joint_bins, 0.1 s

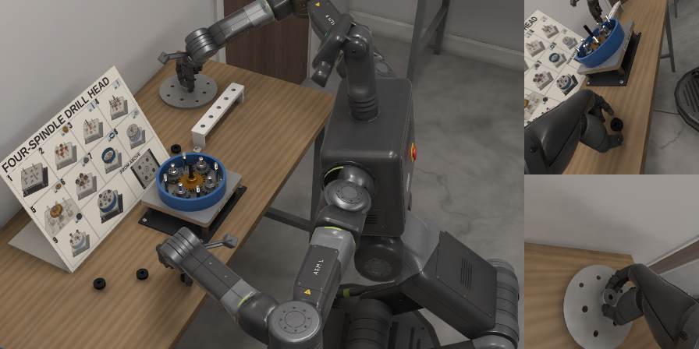R joints 123 49 -126 93 -113 76 -79, 590 -372 29, 0 1 -100, 60 -80 -1, 27, tips 15 27 124, 24 68 125, 6 70 125, -10 40 60, -21 40 54. L joints 111 88 -105 123 107 -54 -31, 388 294 25, 0 0 -100, -50 86 0, 25, tips 15 -19 124, 15 -74 125, 6 -43 75, -10 -40 67, -22 -39 60. Torso joints 183. Camera -45 1357 1391, 17 -71 -68, -97 -23 0

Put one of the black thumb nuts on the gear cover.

128 128 128 128 128 128 128 33 128 128 128 128 128 128 128 128 128 128 129 127 128 128 128 127 128 128 128 128 129 127 65 128 128 128 128 128 128 128 128 128 128 128 128 128 128 128 128
